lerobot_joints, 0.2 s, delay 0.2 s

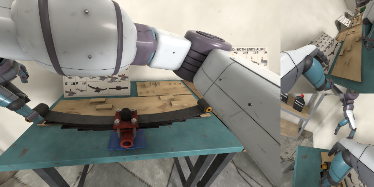R joints 138 1 -77 109 68 -85 50, 548 313 165, 17 -13 -98, 58 81 0, 62, tips 21 1 153, 21 114 155, 9 54 93. L joints -19 98 71 93 129 -63 -43, 711 493 186, 17 -20 -97, -63 73 -26, 57, tips 21 -19 153, 30 -97 155, 6 -96 155. Torso joints 259. Base. Head -4 31. Camera 274 -6 380, 85 -6 -52, -7 -100 0
{"right_j1.pos": 137.8, "right_j2.pos": 1.2, "right_j3.pos": -77.3, "right_j4.pos": 108.6, "right_j5.pos": 67.9, "right_j6.pos": -85.3, "right_j7.pos": 49.7, "right_grip.pos": 52, "right_thumb_x.pos": 21.3, "right_thumb_y.pos": 1.2, "right_thumb_z.pos": 153.2, "right_index_x.pos": 21.4, "right_index_y.pos": 113.6, "right_index_z.pos": 155.0, "right_middle_x.pos": 8.9, "right_middle_y.pos": 54.2, "right_middle_z.pos": 92.8, "left_j1.pos": -19.0, "left_j2.pos": 97.5, "left_j3.pos": 70.7, "left_j4.pos": 93.5, "left_j5.pos": 128.6, "left_j6.pos": -63.1, "left_j7.pos": -42.5, "left_grip.pos": 48, "left_thumb_x.pos": 21.3, "left_thumb_y.pos": -19.0, "left_thumb_z.pos": 152.9, "left_index_x.pos": 29.9, "left_index_y.pos": -96.7, "left_index_z.pos": 154.8, "left_middle_x.pos": 5.8, "left_middle_y.pos": -96.1, "left_middle_z.pos": 154.7, "t1.pos": 258.8, "forward.pos": 0.0, "left.pos": 0.0, "turn_left.pos": 0.0, "pan.pos": -4.0, "tilt.pos": 31.0}

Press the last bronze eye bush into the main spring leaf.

{"right_j1.pos": 138.6, "right_j2.pos": -0.3, "right_j3.pos": -78.4, "right_j4.pos": 108.1, "right_j5.pos": 65.6, "right_j6.pos": -91.4, "right_j7.pos": 65.4, "right_grip.pos": 53, "right_thumb_x.pos": 21.3, "right_thumb_y.pos": 0.4, "right_thumb_z.pos": 153.2, "right_index_x.pos": 21.4, "right_index_y.pos": 113.8, "right_index_z.pos": 154.9, "right_middle_x.pos": 8.9, "right_middle_y.pos": 54.3, "right_middle_z.pos": 92.9, "left_j1.pos": -19.1, "left_j2.pos": 97.6, "left_j3.pos": 70.7, "left_j4.pos": 93.5, "left_j5.pos": 128.6, "left_j6.pos": -63.0, "left_j7.pos": -42.6, "left_grip.pos": 48, "left_thumb_x.pos": 21.3, "left_thumb_y.pos": -19.3, "left_thumb_z.pos": 152.8, "left_index_x.pos": 29.8, "left_index_y.pos": -96.6, "left_index_z.pos": 154.8, "left_middle_x.pos": 5.8, "left_middle_y.pos": -96.0, "left_middle_z.pos": 154.7, "t1.pos": 259.7, "forward.pos": -0.1, "left.pos": 0.0, "turn_left.pos": 0.0, "pan.pos": -4.0, "tilt.pos": 31.0}
